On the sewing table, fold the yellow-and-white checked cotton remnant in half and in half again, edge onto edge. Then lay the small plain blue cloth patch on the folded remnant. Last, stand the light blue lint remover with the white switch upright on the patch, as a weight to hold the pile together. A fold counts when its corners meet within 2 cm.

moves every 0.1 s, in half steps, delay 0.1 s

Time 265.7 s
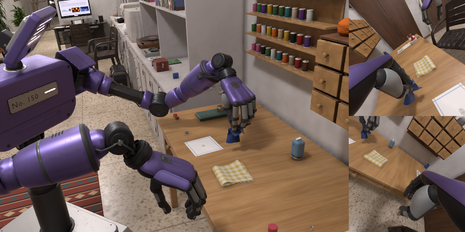C525 R487681454500600500600500509046t527546718i537618720m507618719r478619712l451622691e335618419 L559681593502600493465508594000t525432717i537410720m507412718r478412713l452408692e460675672

hold
hold
hold
hold
hold
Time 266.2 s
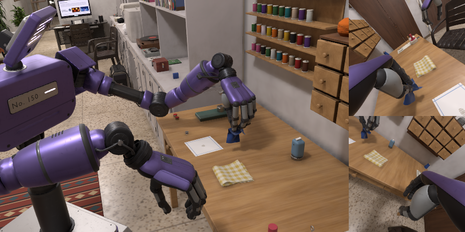C525 R487681454500600500600500509046t527546718i537618720m507618719r478619712l452622691e335618419 L559681593502600493465508594000t525432717i537410720m507412718r478412713l452408692e460675672

hold
hold
hold
hold
hold
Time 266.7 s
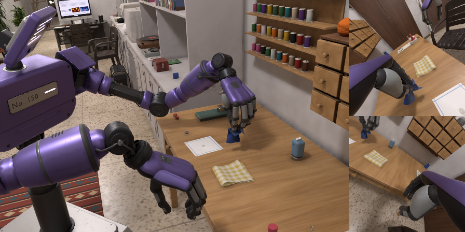C525 R487681454500600500600500509046t527546718i537618720m507618719r478619712l451622691e335618419 L559681593502600493465508594000t525432717i537410720m507412718r478412713l452408692e460675672

hold
hold
hold
hold
hold
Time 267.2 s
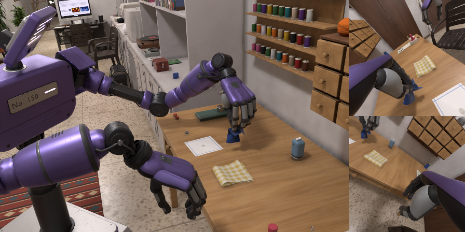C525 R487681454500600500600500509046t527546718i537618720m507618719r478619712l451622691e335618419 L559681593502600493465508594000t525432717i537410720m507412718r478412713l452408692e460675672

hold
hold
hold
hold
hold
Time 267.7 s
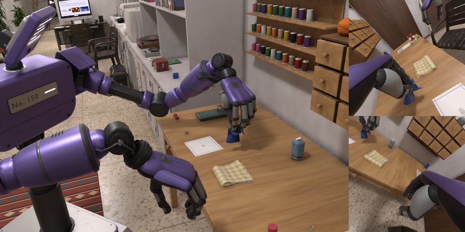C525 R487681454500600500600500509046t527546718i537618720m507618719r478619712l452622691e335618419 L559681593502600493465508594000t525432717i537410720m507412718r478412713l452408692e460675672

hold
hold
hold
hold
hold
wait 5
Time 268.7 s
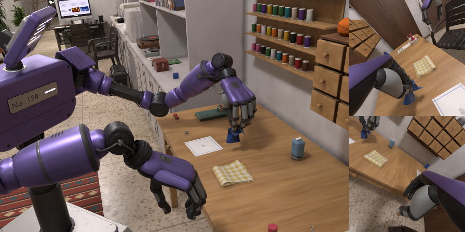C525 R487681454500600500600500509046t527546718i537618720m507618719r478619712l451622691e335618419 L559681593502600493465508594000t525432717i537410720m507412718r478412713l452408692e460675672

hold
hold
hold
hold
hold
